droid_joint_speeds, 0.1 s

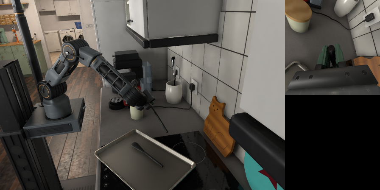R joints 36 41 88 62 69 8, 566 -181 166, 49 67 -56, 79 -6 61, 17. Torso joints 595. Camera 399 -1062 619, 14 90 -41, 98 -18 -6

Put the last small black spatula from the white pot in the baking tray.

[0.34, 0.08, -0.13, -0.90, 0.06, -0.24, 1.00, 0.000]
